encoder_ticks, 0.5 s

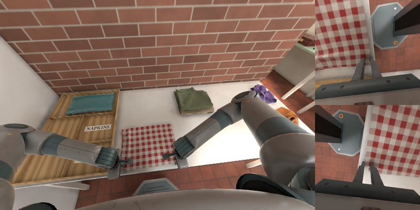R joints 64 32 -124 132 38 -75 23, 293 -145 814, 2 0 -100, 100 4 2, 21. L joints 58 41 -118 134 35 -77 17, 287 186 814, 2 0 -100, -100 -1 -2, 21. Torso joints 856. Base. Head -7 51. Camera 129 -8 1576, 63 -7 -77, -11 -99 0
2774,2410,633,3550,2481,1196,2310,21,2707,2515,702,3573,2449,1170,2246,21,856,0,0,2048,1974,2624

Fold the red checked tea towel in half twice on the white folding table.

2775,2410,634,3537,2488,1208,2300,10,2713,2515,704,3558,2468,1185,2233,10,855,0,0,2048,1974,2624
